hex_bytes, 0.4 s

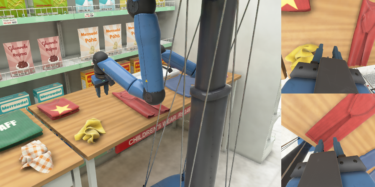R 47 507 1261, -21 97 9, -9 -11 99, 34. L -214 498 1165, -8 94 33, 85 -11 51, 34. Base. Camera 1454, -1 40 92, 100 1 0

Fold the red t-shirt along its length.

72180F86A7AE80D6E9A336D79C686E8707DABABA2A800800800
